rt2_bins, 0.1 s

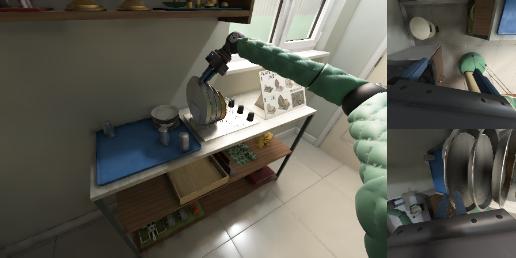R 842 -213 297, -5 68 -73, 28 -69 -66, 15. L 443 529 309, 0 0 -100, 0 -100 0, 110. Base. Camera 144 -16 571, 77 -17 -62, -21 -98 0

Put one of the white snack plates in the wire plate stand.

0 129 122 134 128 128 128 219 128 128 128 128 128 128 0 128 128 128
